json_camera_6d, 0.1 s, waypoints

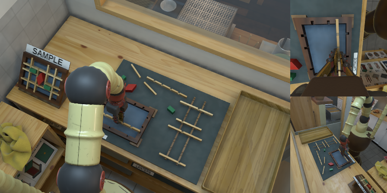R -127 106 1391, -4 54 84, -45 75 -49, 7. Camera 1352, -2 -45 -89
{"arm": {"position": [-0.127, 0.106, 1.391], "rotation": [0.892, 0.398, -0.214, -0.450, 0.745, -0.492], "gripper": 0.007}}

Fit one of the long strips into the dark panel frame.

{"arm": {"position": [-0.126, 0.106, 1.392], "rotation": [0.892, 0.397, -0.214, -0.450, 0.745, -0.493], "gripper": 0.000}}
